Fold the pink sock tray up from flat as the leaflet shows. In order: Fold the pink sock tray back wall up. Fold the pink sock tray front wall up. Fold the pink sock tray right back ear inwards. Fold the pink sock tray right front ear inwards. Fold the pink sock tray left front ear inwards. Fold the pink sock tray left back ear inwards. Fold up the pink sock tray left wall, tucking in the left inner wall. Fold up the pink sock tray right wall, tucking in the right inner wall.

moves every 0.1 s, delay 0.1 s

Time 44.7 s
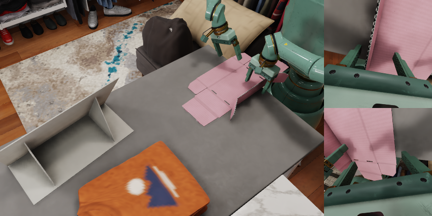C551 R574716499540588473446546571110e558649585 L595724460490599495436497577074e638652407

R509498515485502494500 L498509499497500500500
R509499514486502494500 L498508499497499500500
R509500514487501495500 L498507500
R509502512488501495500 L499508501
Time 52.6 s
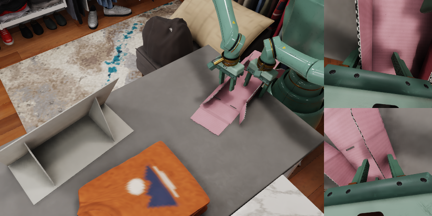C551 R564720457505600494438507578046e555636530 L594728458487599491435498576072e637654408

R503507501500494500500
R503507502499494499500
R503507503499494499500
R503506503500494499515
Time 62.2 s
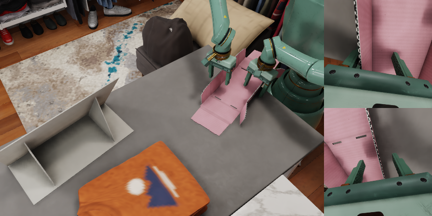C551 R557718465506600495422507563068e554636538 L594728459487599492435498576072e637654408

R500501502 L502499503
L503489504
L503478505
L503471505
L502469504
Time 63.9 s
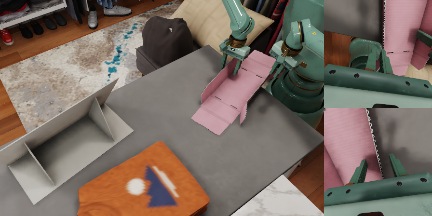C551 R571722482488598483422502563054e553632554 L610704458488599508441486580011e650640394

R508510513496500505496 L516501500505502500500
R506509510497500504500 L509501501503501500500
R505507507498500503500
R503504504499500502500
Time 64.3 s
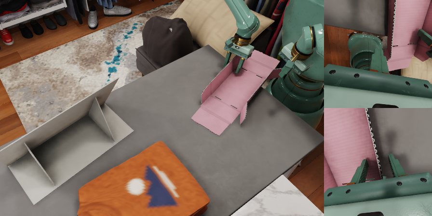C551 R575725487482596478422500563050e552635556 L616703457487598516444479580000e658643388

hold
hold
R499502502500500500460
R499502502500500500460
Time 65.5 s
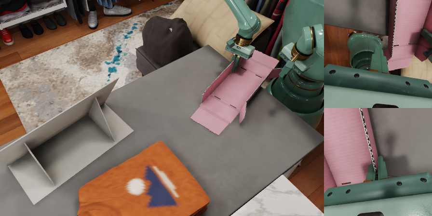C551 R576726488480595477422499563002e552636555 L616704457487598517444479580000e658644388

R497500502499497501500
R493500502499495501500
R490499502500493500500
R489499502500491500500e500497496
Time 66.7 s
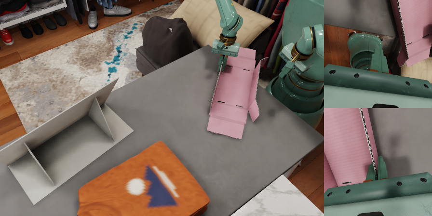C551 R562725486491595470404499527002e553639568 L616704457487598517444479580000e658644388

R483501496500484501500
R484501495500484500500
R484501495499483501500
R484500495499483501500
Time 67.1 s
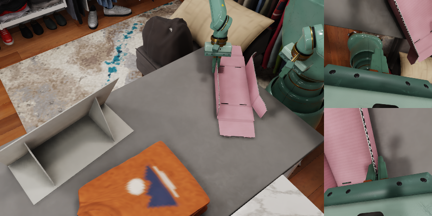C551 R556725483497595469400499507002e553640568 L616704457487598517444479580000e658644388

R485500495500483500500
R487500493500483500500
R488501492500484500500
R489501493500485500500
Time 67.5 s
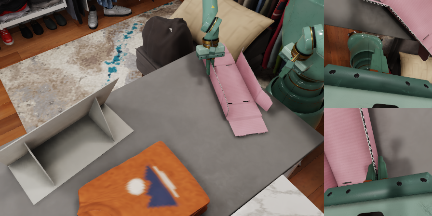C551 R549725479506595469402499479002e552640565 L616704457487598517444479580000e658644388

R489501493499486500500
R490500493499486501500
R492501494499487501500
R493501494499488500500
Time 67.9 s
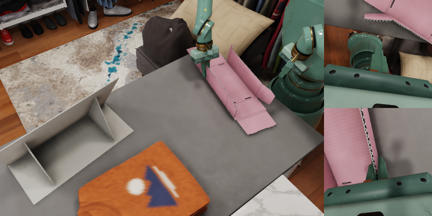C551 R545725476512595471409499459002e552642560 L616704457487598517444479580000e658644388

R493502495500490500500
R494503495500491500500
R496502496499492501500
R497502497499493501500
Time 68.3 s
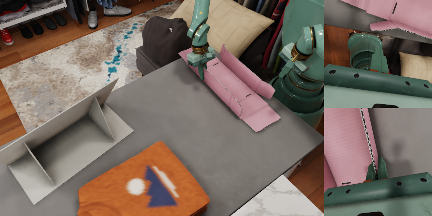C551 R542726473516595474416500446002e551644555 L616704457487598517444479580000e658644388

hold
hold
hold
L498505505
L496511509501500501500
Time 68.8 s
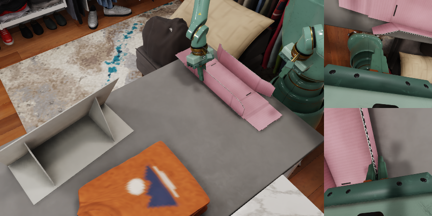C551 R541726472517595474418499443002e551644553 L616704457487598517444479580000e658644388

L493517512
L492522513502500501500
L493528511502500501500
L494533508502500502500
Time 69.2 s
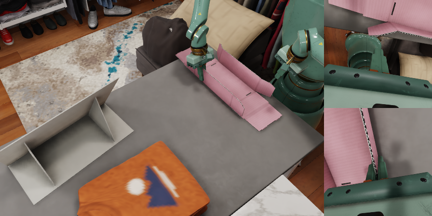C551 R541726472517595474418499443002e551644553 L614709460487598518444478580000e655649390

L496531505
L496526502501500501500
L489517494
L482509486
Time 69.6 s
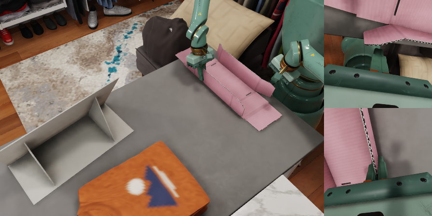C551 R541726472517595474418499443002e551644553 L612721462485597520444475579000e655660392

L484502481
L490500481
L492500483
L491501485
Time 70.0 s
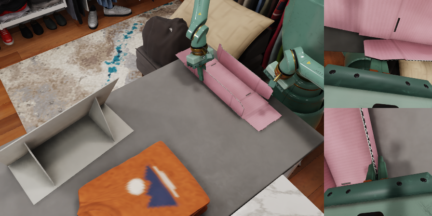C551 R541726472517595474418499443002e551644553 L606724455485597521444474579000e658661390

L490501488
L489500491
L487500494
L485500496
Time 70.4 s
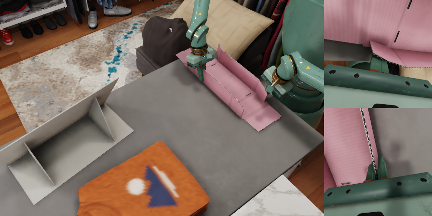C551 R541726472517595474418499443002e551644553 L602724449485597521444474579000e660661389

L483500498
L481500501
L480500505
L480500508
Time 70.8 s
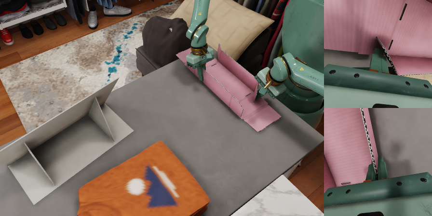C551 R541726472516595473417499444002e551644554 L595724447485597521444475579000e656660391

L482501511
L485501512
L488501514
L491500516
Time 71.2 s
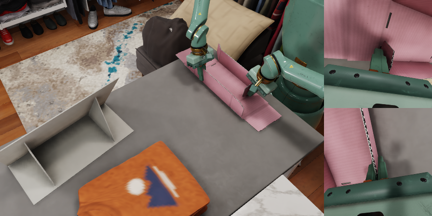C551 R541726472517595474418499443002e551644553 L588724450485597521444475579000e650661396

L493500517
L495500517
L498501516
R500501501 L500501514
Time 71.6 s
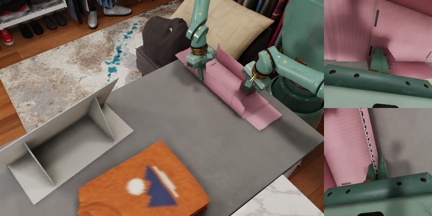C551 R542726472517595474418499442002e551644553 L585724457485597521444475579000e645661400

L501501512
L501501509
L501501506
hold
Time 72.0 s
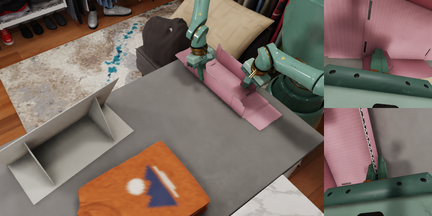C551 R541726472517595474418499442002e551644553 L585724461485597520444475579000e643661402

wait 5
L500500502
hold
hold
hold
L502500504
L503500506
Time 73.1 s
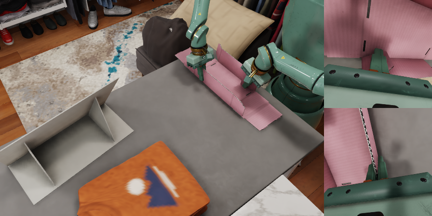C551 R541726472517595474418499442002e551644553 L585724461485597521444474579000e643661402

hold
L501501503
hold
hold
hold
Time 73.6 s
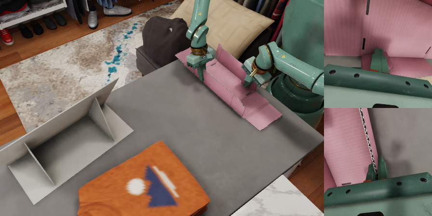C551 R542726472517595474418499442002e551644553 L586724462485597521444474579000e643661402

hold
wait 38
L499501495
L497500488
L499500483
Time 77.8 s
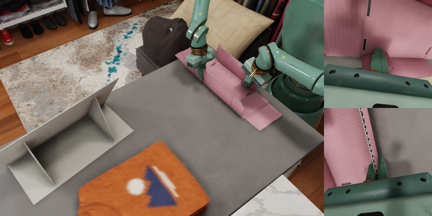C551 R541726472517595474418499442002e551644553 L585724461485597521444474579000e644661402

L502499481
L506499481
L509500482
L514501485
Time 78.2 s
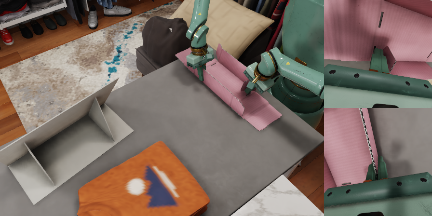C551 R541726472517595474418499442002e551644553 L586723452485597521444474579000e648660397

L518500488
L520500492
L519501495
L512502499
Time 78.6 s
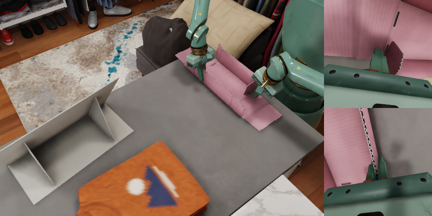C551 R541726472517595474418499443002e551644553 L594723447484597521444474579000e655660392

L505501501
hold
hold
L496501486
L491502471
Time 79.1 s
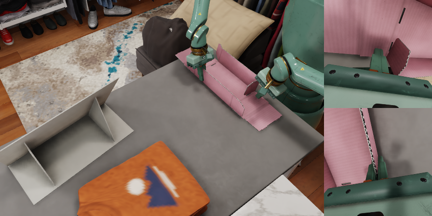C551 R541726472517595474418499443002e551644553 L596723447485597521444474579000e657660390

L488501462
L485500461
L479499462
L474499465
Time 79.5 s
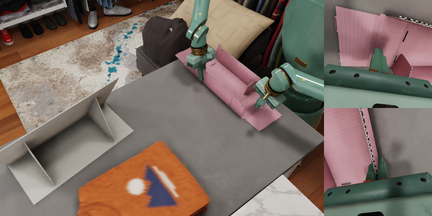C551 R541726472517595474418499443002e551644553 L591724432485597521445474579000e661660387

L471500471
L469501479
L468502489
L469501500
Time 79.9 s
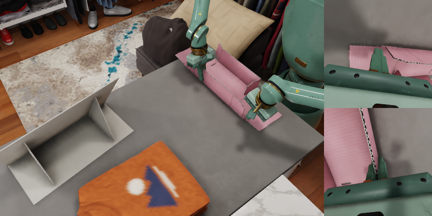C551 R541726472517595474418499443002e551644553 L579723419485597521444474579000e657660390

L476500513
L484500523
L494501525
L502501521
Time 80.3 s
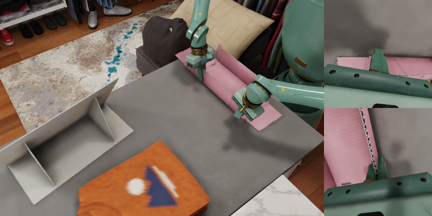C551 R541726472517595474418499443002e551644553 L569724422485597521444474579000e648661397

L508501514
L512501510
L513501512
L513501515
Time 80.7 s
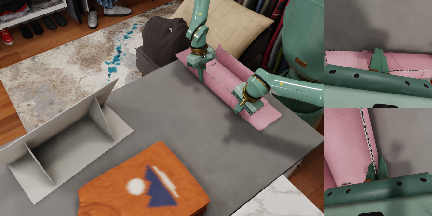C551 R542726472517595474418499442002e551644553 L572724428485597520444474579000e648661397

L512502518
L511502519
L506502522
L501501523
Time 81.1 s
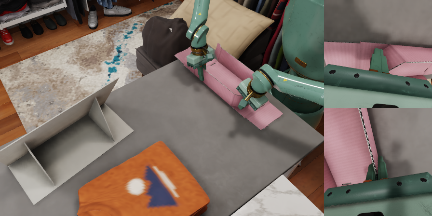C551 R542726472517595475419499441002e551644553 L576724434485597520444474579000e650661395

L497501523
L494500521
L491500518
L489500515
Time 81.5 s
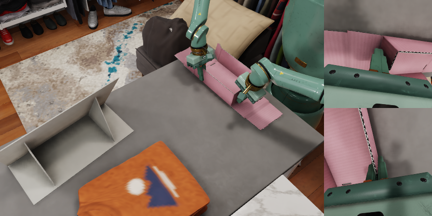C551 R541726472517595474419499442002e551644553 L576724442485597520444475579000e646661399

L488500511
L488500509
L489500507
L490500505
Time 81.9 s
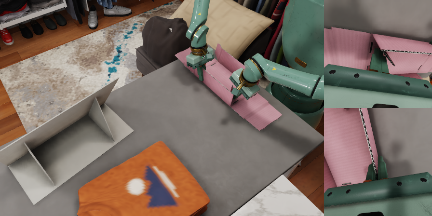C551 R541726472517595474418499442002e551644553 L571724446485597520444475579000e642661404

L491500503
L494500502
L497500502
hold
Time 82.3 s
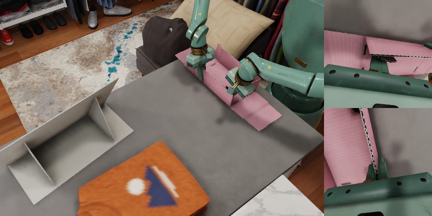C551 R541726472517595474418499443002e551644553 L567724448485597521444475579000e640661407

hold
hold
hold
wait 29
L501501509
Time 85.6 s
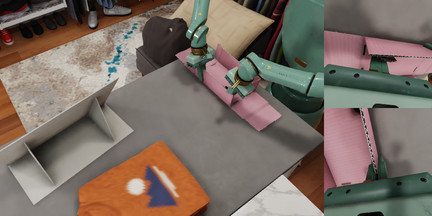C551 R541726472517595474418499443002e551644553 L567724448485597521444474579000e639661407

L502502517
L503502522
L505501522
L512501521498501498500
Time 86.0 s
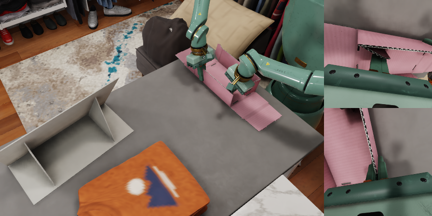C551 R541726472517595474418499443002e551644553 L568725453485597521444474579000e638662408

R500501502499500499522 L518501518496500497500
L514501512496500498500
R500501502500500500500
hold
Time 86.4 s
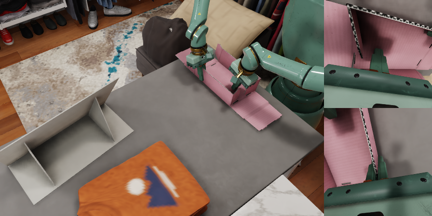C551 R541726472517595474418499443002e551644553 L573725459487598517444479580000e637660410

hold
hold
R500499502
R497489504
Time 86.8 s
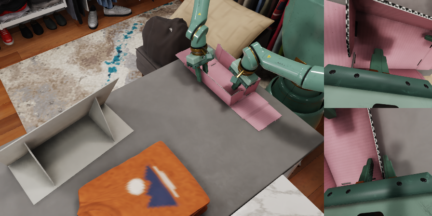C551 R541726472517595474418499443024e551644553 L573725459487598516444479580000e637660410

R494478507
R492472509
R491472510
R492473510
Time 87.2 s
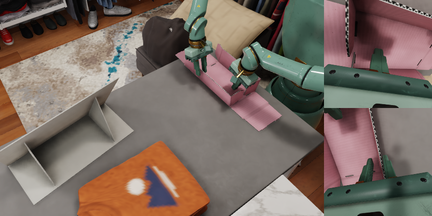C551 R539717474517595474418499443024e552641556 L573725459487598516444479580000e637660410

R494475510500500500503
R495483508501503499500
R495492505502507498496 L500500502500500499514
R495498503502510497500 L500501502498500498511
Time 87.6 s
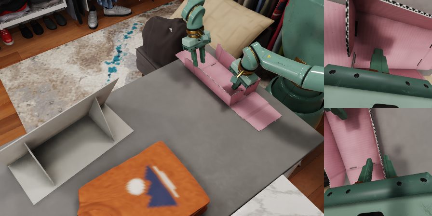C551 R536708477517595474416500445027e552636560 L573725459487598516444479580003e637660410

R494498503502513497492 L499502501495500497509
R493497505503515497500e500494483 L499503501494500496500
R492497505503516497500 L500503501494500496509
R493499504503514497500 L500503501495500497500
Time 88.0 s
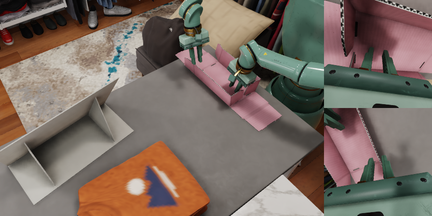C551 R534707478516595474409505460019e553635560 L573725459491599511443486581023e634659413

R495500504502512497500 L499503502496500497505
R496500503502510498500 L499502501497500498500
R496500504502510498496 L500501501497500498506
R496500504502510498500 L500501500497500498500
